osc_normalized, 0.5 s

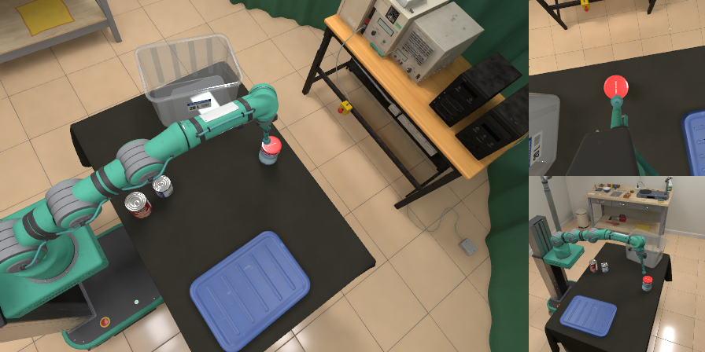R 889 -22 194, 20 -1 -98, 0 -100 1, 40. Camera 435 -426 1259, 31 25 -92, 82 -56 13

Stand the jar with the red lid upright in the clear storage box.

[0.010, 0.001, -0.050, 0.002, -0.011, 0.000, -1.00]
